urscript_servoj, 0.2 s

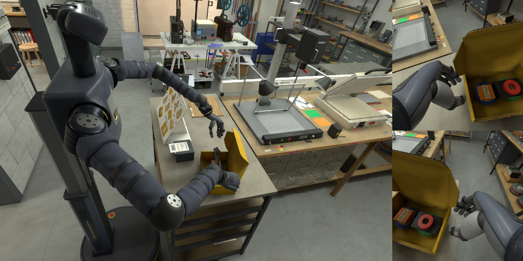R joints 70 49 -100 95 40 -32 96, 590 -170 1039, 3 49 -87, 98 -20 -8, 36, tips 15 22 124, 22 72 126, 4 72 125, -12 73 122, -27 75 110. L joints 68 41 -92 81 66 -33 61, 628 146 1040, -9 -46 -88, -99 -3 12, 32, tips 14 -23 124, 21 -70 125, 4 -70 125, -13 -70 121, -28 -73 109. Torso joints 919. Base. Camera 261 -765 1860, 20 75 -63, 98 -20 8
servoj([1.2242, 0.8630, -1.7458, 1.6616, 0.7050, -0.5635, 1.6698]) # right
rq_move(161) # right
set_thumb([0.015, 0.022, 0.124]) # right
set_index([0.022, 0.072, 0.126]) # right
set_middle([0.004, 0.072, 0.125]) # right
set_ring([-0.012, 0.073, 0.122]) # right
set_little([-0.027, 0.075, 0.110]) # right
servoj([1.1946, 0.7214, -1.6121, 1.4124, 1.1556, -0.5779, 1.0680]) # left
rq_move(171) # left
set_thumb([0.014, -0.023, 0.124]) # left
set_index([0.021, -0.070, 0.125]) # left
set_middle([0.004, -0.070, 0.125]) # left
set_ring([-0.013, -0.070, 0.121]) # left
set_little([-0.028, -0.073, 0.109]) # left
set_torso([0.919])
set_base([0.000, 0.000, 0.0000])

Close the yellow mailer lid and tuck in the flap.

servoj([1.2889, 0.8911, -1.8346, 1.5979, 0.8353, -0.4086, 1.5112]) # right
rq_move(155) # right
set_thumb([0.015, 0.020, 0.124]) # right
set_index([0.021, 0.073, 0.126]) # right
set_middle([0.004, 0.074, 0.125]) # right
set_ring([-0.012, 0.075, 0.122]) # right
set_little([-0.028, 0.076, 0.110]) # right
servoj([1.2010, 0.7304, -1.6072, 1.3709, 1.2297, -0.5613, 0.9787]) # left
rq_move(166) # left
set_thumb([0.015, -0.023, 0.124]) # left
set_index([0.021, -0.071, 0.125]) # left
set_middle([0.004, -0.071, 0.125]) # left
set_ring([-0.013, -0.072, 0.121]) # left
set_torso([0.921])
set_base([0.000, 0.000, -0.0002])
